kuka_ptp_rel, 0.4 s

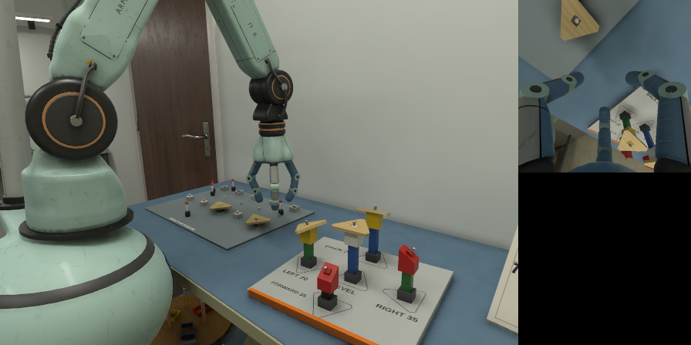R joints 9 21 126 0 29 65, 378 -61 105, -1 -1 -100, 28 -96 1, 63, tips 0 -39 147, 34 20 146, -34 20 146. Torso joints 322. Base. Camera -153 -591 348, 66 72 -23, 73 -68 -4

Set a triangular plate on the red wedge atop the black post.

PTP_REL {A1 -10.79, A2 5.14, A3 -1.69, A4 -0.47, A5 -3.67, A6 -0.77}
GRIP(63.1)
